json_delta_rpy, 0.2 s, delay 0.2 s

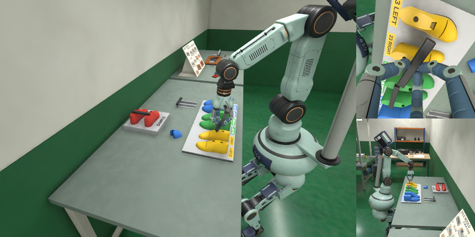R 297 -48 122, 0 0 -100, 69 -72 0, 12, tips 0 -18 147, 8 9 143, -9 9 143. Base. Camera 695 571 598, -25 -81 -54, -95 30 -1

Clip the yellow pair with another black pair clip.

{"arm": {"position": {"x": -0.4, "y": 5.7, "z": -10.3}, "rotation": {"roll": -0.1, "pitch": -0.2, "yaw": 1.8}, "grip": 0.00}}
